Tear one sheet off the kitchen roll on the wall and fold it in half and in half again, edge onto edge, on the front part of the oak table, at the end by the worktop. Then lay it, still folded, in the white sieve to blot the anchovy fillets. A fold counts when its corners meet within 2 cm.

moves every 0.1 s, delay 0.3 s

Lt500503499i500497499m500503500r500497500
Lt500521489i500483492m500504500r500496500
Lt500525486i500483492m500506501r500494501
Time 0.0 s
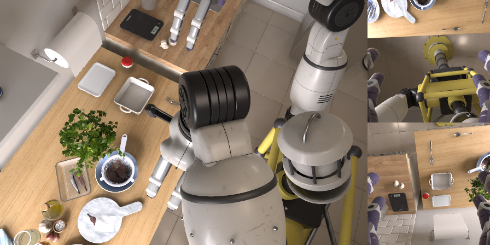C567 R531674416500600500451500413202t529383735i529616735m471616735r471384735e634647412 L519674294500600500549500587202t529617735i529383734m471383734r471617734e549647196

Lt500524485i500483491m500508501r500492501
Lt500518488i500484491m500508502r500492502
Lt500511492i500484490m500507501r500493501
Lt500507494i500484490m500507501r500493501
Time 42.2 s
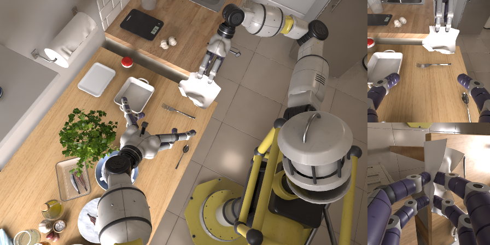C567 R564807446477585453463447424000t529493735i529517736m471514736r471489735e698763491 L501771364538546580590499457202t529659708i529336706m471420735r471580735e503681196

R500493501496499502500
R501484502491499505500
R501477503488500506500
R501473502486501507500
R498471498486500507500
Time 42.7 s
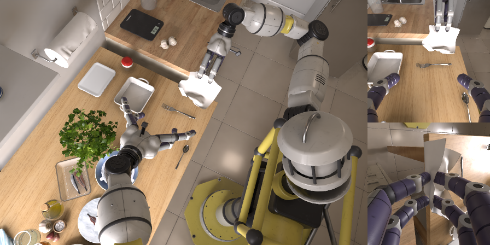C567 R563805446476583449464444425000t529493735i529517736m471514736r471489735e698763491 L501771364538546580590499457202t529659708i529336706m471420735r471580735e503681196

R497472495488500506500
R496476494490500505500
R497482495493500504500
R498490497
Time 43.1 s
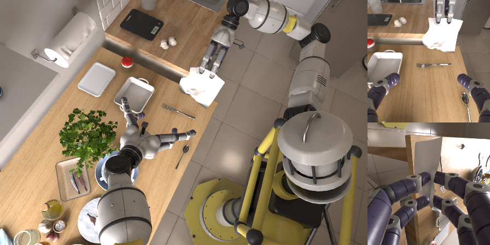C567 R563793445469569435470428438000t529493735i529517736m471514736r471489735e703766489 L502771364538546580590499457202t529659708i529336706m471420735r471580735e503681196

hold
hold
R500500500499500500500
hold
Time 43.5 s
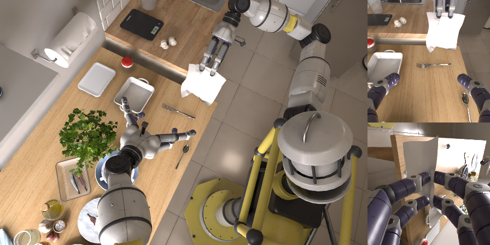C567 R562786443466563430473422444000t529493735i529517736m471514736r471489735e703766489 L501771364538546580590499457202t529659708i529336706m471420735r471580735e503681196

hold
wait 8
R500491498503500499500
R498481496506500497500
R496470493509500495500
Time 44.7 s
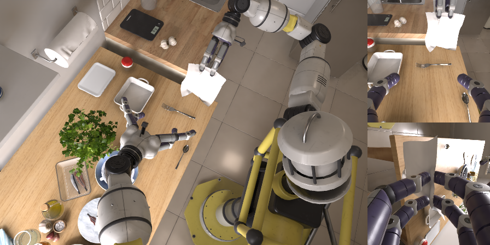C567 R562786443466562429473421444000t529493735i529517736m471514736r471489735e703766489 L501771364538546580590499457202t529659708i529336706m471420735r471580735e503681196

R494465490511500494500
R491466484512500494500e469467508 Le500500498
R487471476513499493500e465461507
R483477468513499493500e462455505
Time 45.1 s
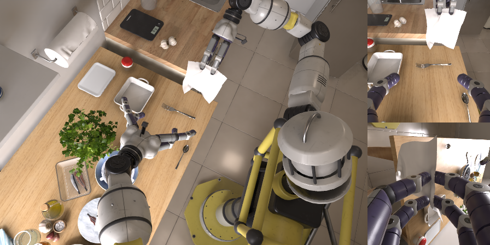C567 R561779442468568434470427439000t529493735i529517736m471514736r471489735e699762491 L502771364538546580590499457202t529659708i529336706m471420735r471580735e503681196

R480484463512500494500e461456502
R482492465510500495500
R483494467509500495500
R486495473507499497500
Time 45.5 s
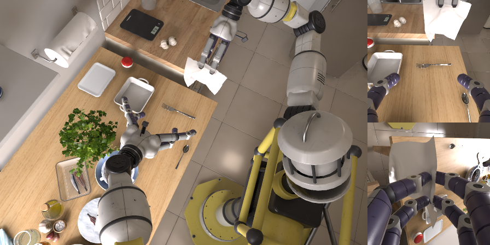C567 R557768433475582448464442427000t529493735i529517736m471514736r471489735e685747493 L502771364539547580590499457202t529659708i529336706m471420735r471580735e503681196

R490496480504499498500
R496499490
hold
R500500501499500501500
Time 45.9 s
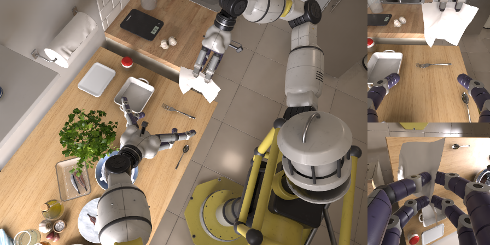C567 R551765421481590460460456420000t529493735i529517736m471514736r471489735e669731492 L502771364539547580590499457202t529659708i529336706m471420735r471580735e503681196

hold
hold
hold
hold
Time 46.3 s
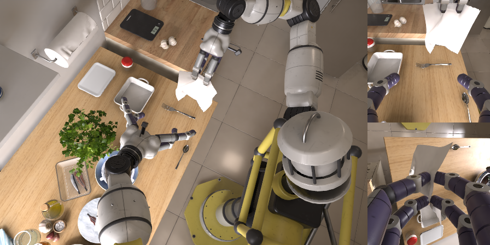C567 R550765417482591462460458418000t529493735i529517736m471514736r471489735e667729491 L501771364538546580590499457202t529659708i529336706m471420735r471580735e503681196

hold
hold
hold
hold
